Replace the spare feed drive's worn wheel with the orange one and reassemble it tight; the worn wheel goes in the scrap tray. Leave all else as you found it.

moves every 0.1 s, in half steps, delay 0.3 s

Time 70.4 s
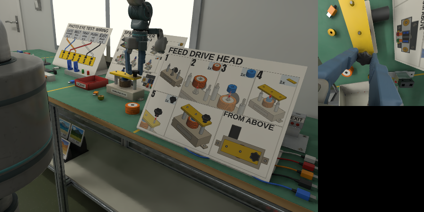C522 R481567501500600500590500544034e443432449

R493498501499440501500
R493498500498440501500
R493498499498442501500
R493498499499442503500
R493498498499440503500
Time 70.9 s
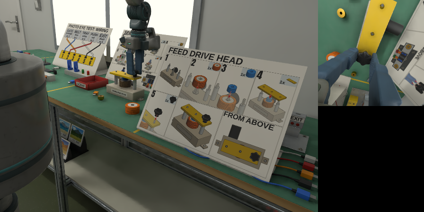C522 R480567503501600500550500587034e443432450

R493498497498440500500
R494498496498442500500
R492498494498442500500
R493498493498442500500
R494496490498442501500
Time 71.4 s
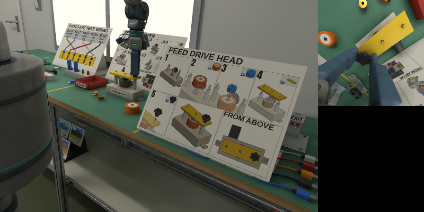C522 R477567504500600500502500600034e441432450

R495496490497440501500
R496496489500440500500
R496496488500442500500
R496496489500442500500
R497496489499442501500
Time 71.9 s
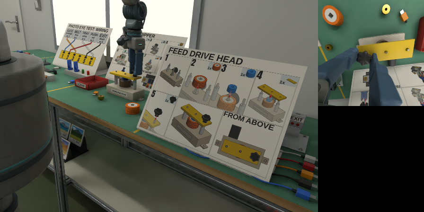C522 R475567503500600500446500584034e440431450

R497496487498442501500
R499496487500442500500
R500496487500442500500
R502496487498442501500
R503496485498442500500
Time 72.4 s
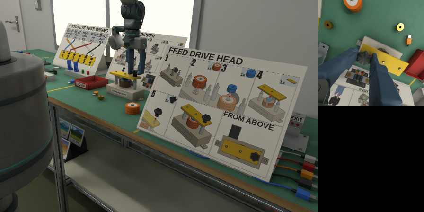C522 R473567502500600500410500544034e440430449

R502496486500442500500
R504494486500442500500
R505496486500442500500
R507496485498442500500
R509496486498444499500
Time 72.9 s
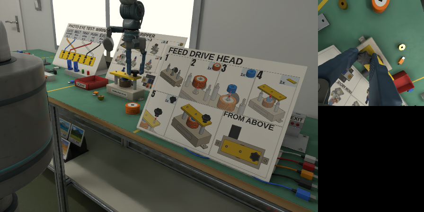C522 R473567499500600500400500490034e440429448

R508496486500444500500
R510496487500442500500
R510494490498442499500
R510494490497444500500
R511496491498444501500
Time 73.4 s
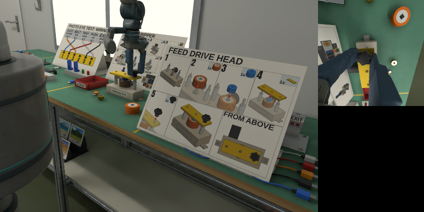C522 R474567497500600500420500440034e440428447

R512496492498442501500
R512496493498442501500
R512496493499442498500
R513496494499444498500
R514494496498444498500
